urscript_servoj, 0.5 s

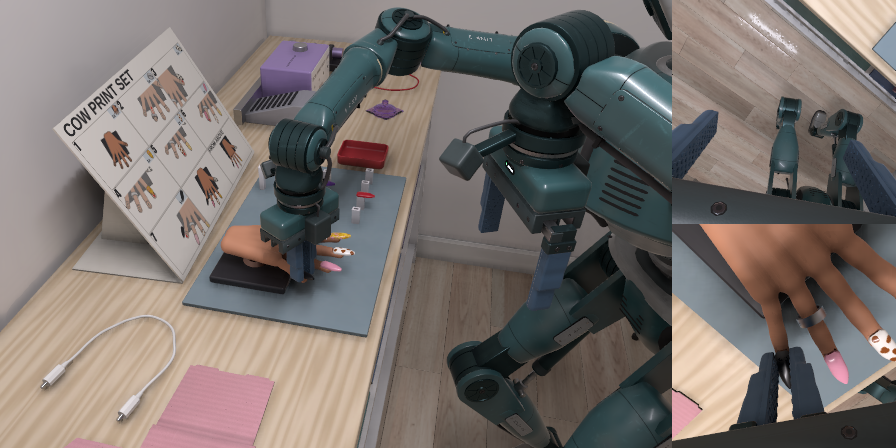R joints 102 10 -108 66 -72 80 -73, 547 -35 70, 0 1 -100, -81 -58 0, 12. L joints 127 52 -92 109 -59 107 -118, 367 219 277, 0 0 -100, 0 -100 0, 110. Torso joints 289. Base. Camera 635 644 666, -16 -78 -60, -98 19 1
servoj([1.7777, 0.1663, -1.8847, 1.1482, -1.2626, 1.4036, -1.2716]) # right
rq_move(228) # right
servoj([2.2122, 0.9040, -1.6116, 1.9042, -1.0295, 1.8665, -2.0656]) # left
rq_move(0) # left
set_torso([0.289])
set_base([0.000, 0.000, 0.0000])

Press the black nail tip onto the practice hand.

servoj([1.7821, 0.1668, -1.8821, 1.1482, -1.2603, 1.4086, -1.2719]) # right
rq_move(193) # right
